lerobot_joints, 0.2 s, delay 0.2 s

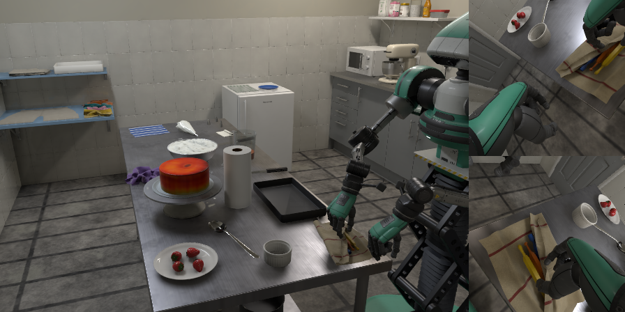R joints 47 8 -63 77 28 -74 37, 486 67 874, -19 -7 -98, 91 35 -21, 17, tips 15 24 125, 15 69 126, 6 43 74, -10 40 66, -21 39 60. L joints 22 40 -18 98 45 -79 -1, 490 282 917, -19 8 -98, -92 33 21, 17, tips 15 -25 124, 15 -69 125, 6 -44 74, -10 -40 66, -21 -39 60. Torso joints 355. Base. Camera 1200 1124 1594, -28 -90 -34, -95 30 -1
{"right_j1.pos": 46.8, "right_j2.pos": 7.5, "right_j3.pos": -62.8, "right_j4.pos": 77.4, "right_j5.pos": 27.6, "right_j6.pos": -74.4, "right_j7.pos": 36.9, "right_grip.pos": 18, "right_thumb_x.pos": 14.7, "right_thumb_y.pos": 23.9, "right_thumb_z.pos": 124.7, "right_index_x.pos": 15.4, "right_index_y.pos": 68.9, "right_index_z.pos": 125.5, "right_middle_x.pos": 6.0, "right_middle_y.pos": 43.2, "right_middle_z.pos": 74.4, "right_ring_x.pos": -9.6, "right_ring_y.pos": 39.8, "right_ring_z.pos": 65.9, "right_little_x.pos": -21.1, "right_little_y.pos": 39.1, "right_little_z.pos": 59.6, "left_j1.pos": 21.9, "left_j2.pos": 40.2, "left_j3.pos": -18.0, "left_j4.pos": 97.7, "left_j5.pos": 44.6, "left_j6.pos": -78.5, "left_j7.pos": -0.8, "left_grip.pos": 17, "left_thumb_x.pos": 15.2, "left_thumb_y.pos": -24.7, "left_thumb_z.pos": 123.9, "left_index_x.pos": 15.0, "left_index_y.pos": -69.1, "left_index_z.pos": 125.0, "left_middle_x.pos": 6.3, "left_middle_y.pos": -43.7, "left_middle_z.pos": 74.1, "left_ring_x.pos": -9.8, "left_ring_y.pos": -40.2, "left_ring_z.pos": 66.0, "left_little_x.pos": -21.3, "left_little_y.pos": -39.1, "left_little_z.pos": 59.8, "t1.pos": 354.8, "forward.pos": 0.0, "left.pos": 0.0, "turn_left.pos": 0.0}

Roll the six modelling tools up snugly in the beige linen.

{"right_j1.pos": 46.4, "right_j2.pos": 9.2, "right_j3.pos": -62.3, "right_j4.pos": 78.8, "right_j5.pos": 28.1, "right_j6.pos": -74.5, "right_j7.pos": 36.3, "right_grip.pos": 18, "right_thumb_x.pos": 14.6, "right_thumb_y.pos": 24.0, "right_thumb_z.pos": 124.7, "right_index_x.pos": 14.8, "right_index_y.pos": 69.8, "right_index_z.pos": 125.9, "right_middle_x.pos": 5.9, "right_middle_y.pos": 43.3, "right_middle_z.pos": 74.6, "right_ring_x.pos": -9.7, "right_ring_y.pos": 39.7, "right_ring_z.pos": 65.9, "right_little_x.pos": -20.8, "right_little_y.pos": 39.1, "right_little_z.pos": 60.2, "left_j1.pos": 21.9, "left_j2.pos": 40.2, "left_j3.pos": -18.0, "left_j4.pos": 97.7, "left_j5.pos": 44.6, "left_j6.pos": -78.5, "left_j7.pos": -0.8, "left_grip.pos": 17, "left_thumb_x.pos": 15.4, "left_thumb_y.pos": -24.7, "left_thumb_z.pos": 123.9, "left_index_x.pos": 14.8, "left_index_y.pos": -68.9, "left_index_z.pos": 125.0, "left_middle_x.pos": 6.2, "left_middle_y.pos": -43.7, "left_middle_z.pos": 74.2, "left_ring_x.pos": -9.8, "left_ring_y.pos": -40.2, "left_ring_z.pos": 66.0, "left_little_x.pos": -21.1, "left_little_y.pos": -39.1, "left_little_z.pos": 60.0, "t1.pos": 354.7, "forward.pos": 0.0, "left.pos": 0.1, "turn_left.pos": 0.0}
